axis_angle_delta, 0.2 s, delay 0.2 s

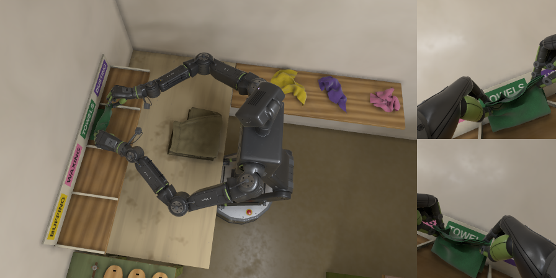R 735 -87 1162, 68 40 -62, 67 0 74, 0, tips 15 34 126, 17 50 125, 7 45 62, -10 43 56, -22 42 51. L 751 50 1145, 67 -41 -62, -68 0 -74, 0, tips 13 -35 126, 18 -50 125, 6 -45 63, -10 -43 56, -22 -42 51. Base. Camera 187 514 2457, 4 -36 -93, -99 -13 1

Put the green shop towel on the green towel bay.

right position: -3.2 0.1 -2.6; rotation: -0.03 -1.00 -0.01 1.8; thumb: 0.2 2.0 -0.7; index: 0.3 -1.7 -0.7; middle: 0.0 0.0 0.1; ring: 0.0 0.0 0.0; little: 0.1 0.0 0.0
left position: -2.3 -0.1 -2.1; rotation: 0.27 -0.96 -0.05 1.3; thumb: 0.3 -2.0 -0.7; index: 0.1 1.7 -0.7; middle: 0.0 0.0 0.0; ring: 0.0 0.0 0.0; little: 0.0 0.0 0.0
base: 0.0 0.0 0.0
